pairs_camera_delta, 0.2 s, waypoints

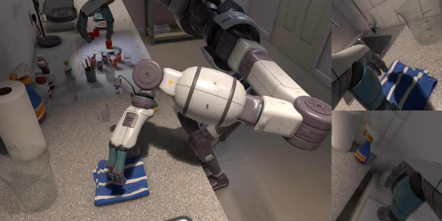R -257 -282 1069, -1 78 63, -96 17 -22, 52, tips 21 22 153, 29 94 155, 6 94 154. L -110 148 793, -2 83 56, 35 -52 78, 91, tips 22 -2 154, 30 -112 155, 6 -113 155. Camera 832, 1 -78 -63

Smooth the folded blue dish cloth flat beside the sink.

R: position x=+0 y=+0 z=+0 rotation rx=+0.2 ry=+0.1 rz=-0.3 grip=+1 thumb thumb_x=+0 thumb_y=-1 thumb_z=+0 index index_x=+0 index_y=-1 index_z=-1 middle middle_x=+0 middle_y=+0 middle_z=+0 | L: position x=-15 y=-5 z=+4 rotation rx=+0.9 ry=+13.3 rz=+10.4 grip=-27 thumb thumb_x=+0 thumb_y=-12 thumb_z=+0 index index_x=+0 index_y=+17 index_z=+0 middle middle_x=+0 middle_y=+18 middle_z=+0
